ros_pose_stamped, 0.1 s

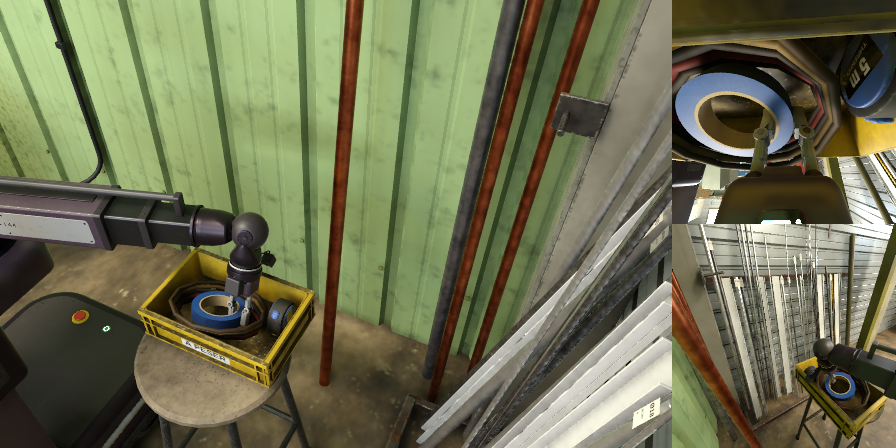R 163 -576 678, -38 0 -92, 0 -100 0, 17. Camera -399 -1054 1611, 66 31 -68, 43 -90 1
pose: {position: {x: 0.1632, y: -0.5763, z: 0.6781}, orientation: {x: -0.981, y: 0.001, z: 0.194, w: 0.001}}
gripper: {position: 0.0172}

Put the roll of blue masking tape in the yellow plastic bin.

pose: {position: {x: 0.1632, y: -0.5763, z: 0.6782}, orientation: {x: -0.981, y: 0.001, z: 0.194, w: 0.002}}
gripper: {position: 0.0443}
